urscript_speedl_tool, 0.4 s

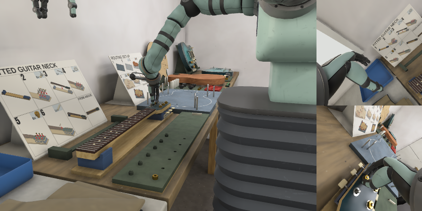R -20 270 1172, 0 100 0, 27 0 96, 13, tips 12 26 104, 19 52 105, 5 53 105. L -227 -60 631, 0 100 0, 94 0 -34, 70, tips 12 2 105, 18 -80 105, 3 -81 105. Base. Camera 329, 0 24 97, 100 0 0

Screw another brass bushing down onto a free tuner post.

speedl(in_tool([0.000, -0.001, 0.001, 0.00, 0.00, -0.17]), a=5) # right
rq_move(189) # right
set_thumb([0.000, 0.000, 0.000]) # right
set_index([0.003, 0.001, 0.000]) # right
set_middle([0.000, 0.001, 0.000]) # right
speedl(in_tool([-0.001, 0.000, 0.000, 0.00, 0.00, 0.00]), a=5) # left
rq_move(34) # left
set_thumb([0.000, 0.000, 0.000]) # left
set_index([0.000, 0.000, 0.000]) # left
set_middle([0.000, 0.000, 0.000]) # left
set_base([0.000, 0.000, 0.000])
